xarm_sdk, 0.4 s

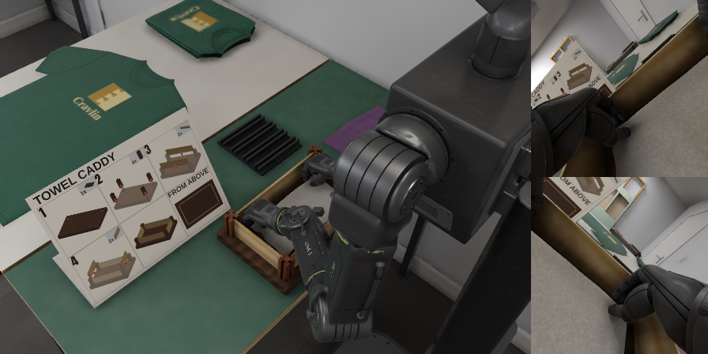R 435 -120 52, 34 1 -94, 94 2 34, 11, tips 12 27 105, 17 49 105, 3 53 106, -11 51 102, -24 53 92. L 432 71 52, 34 0 -94, -94 -2 -34, 12, tips 13 -28 104, 17 -52 105, 3 -52 105, -11 -51 102, -24 -53 92. Base. Camera -144 639 1106, 47 -48 -74, -71 -70 0
right.set_servo_cartesian([435.1, -120.0, 52.2, 159.9, 0.0, 91.3])
right.set_gripper_position(117)
right.move_thumb(12.5, 27.1, 104.6)
right.move_index(17.2, 48.6, 105.4)
right.move_middle(3.1, 53.0, 106.4)
right.move_ring(-11.3, 51.0, 102.3)
right.move_little(-23.7, 53.1, 92.3)
left.set_servo_cartesian([431.7, 71.4, 51.9, -160.0, -0.3, -88.8])
left.set_gripper_position(124)
left.move_thumb(12.8, -27.6, 104.0)
left.move_index(17.4, -51.8, 105.2)
left.move_middle(3.2, -52.0, 105.0)
left.move_ring(-10.6, -51.2, 102.3)
left.move_little(-23.6, -52.7, 91.8)
base.move(0.0, 0.0, 0.0)

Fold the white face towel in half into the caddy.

right.set_servo_cartesian([435.3, -120.0, 56.0, 159.8, 0.0, 91.3])
right.set_gripper_position(178)
right.move_thumb(12.5, 24.9, 104.7)
right.move_index(17.7, 53.4, 105.2)
right.move_middle(3.7, 54.1, 105.7)
right.move_ring(-10.4, 53.9, 102.4)
right.move_little(-23.0, 55.4, 91.4)
left.set_servo_cartesian([431.8, 71.2, 56.7, -159.9, -0.3, -88.8])
left.set_gripper_position(181)
left.move_thumb(12.8, -24.5, 104.7)
left.move_index(17.4, -53.6, 105.7)
left.move_middle(3.2, -53.4, 105.3)
left.move_ring(-10.6, -53.0, 102.5)
left.move_little(-22.6, -55.2, 91.8)
base.move(0.0, 0.1, 0.0)
